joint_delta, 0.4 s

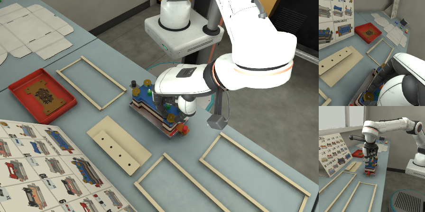R joints -65 49 49 -78 132 78, 443 530 101, 0 0 -100, 44 -90 0, 7, tips 18 47 176, 22 86 178, 9 64 89, -14 61 80, -31 60 72. Torso joints 428. Base. Camera 632 753 561, -32 -48 -82, -85 53 2

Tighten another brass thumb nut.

R500501499498503495505t500497500i499504500m500499501r500500500l500500500 B500500500
